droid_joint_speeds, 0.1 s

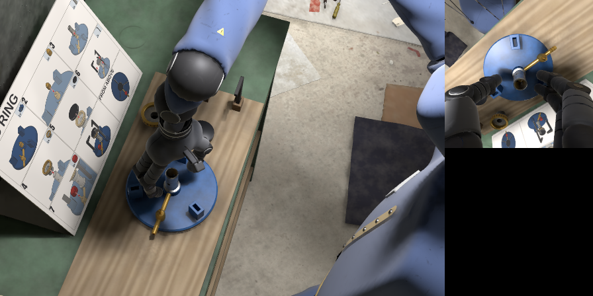R joints 118 9 -104 121 -65 18 132, 533 135 91, -1 4 -100, 32 95 4, 67, tips 0 -46 176, 15 44 178, -15 43 178. Torso joints 581. Camera 103 640 1428, 26 -40 -88, -78 -63 6

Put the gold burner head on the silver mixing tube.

[0.01, 0.01, 0.01, 0.00, -0.01, 0.01, 0.00, 0.54, 0.000, 0.000, 0.000, 0.000, 0.000, 0.000, 0.000, 0.000, 0.000, 0.001]
